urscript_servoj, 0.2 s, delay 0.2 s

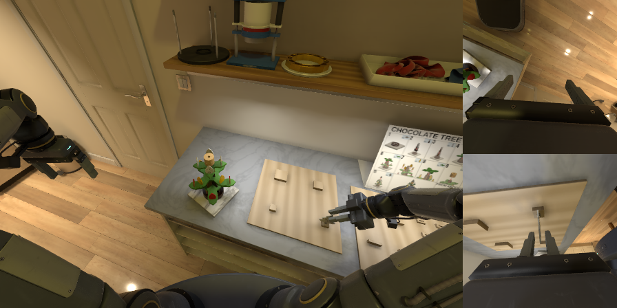R joints 54 24 5 106 19 54 -132, 352 -390 946, 21 54 -82, -93 36 0, 21. L joints 4 11 -25 78 -13 82 -28, 400 463 1163, 0 0 -100, 0 100 0, 110. Torso joints 570. Base. Camera 53 -2 1586, 70 -2 -71, -3 -100 0
servoj([0.9392, 0.4115, 0.0922, 1.8441, 0.3374, 0.9505, -2.3006]) # right
rq_move(206) # right
servoj([0.0677, 0.1946, -0.4440, 1.3685, -0.2261, 1.4301, -0.4842]) # left
rq_move(0) # left
set_torso([0.570])
set_base([0.000, 0.000, 0.0000])

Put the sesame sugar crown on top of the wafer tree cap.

servoj([0.9406, 0.4376, 0.0919, 1.8417, 0.3336, 0.9270, -2.3115]) # right
set_base([0.000, 0.000, 0.0002])
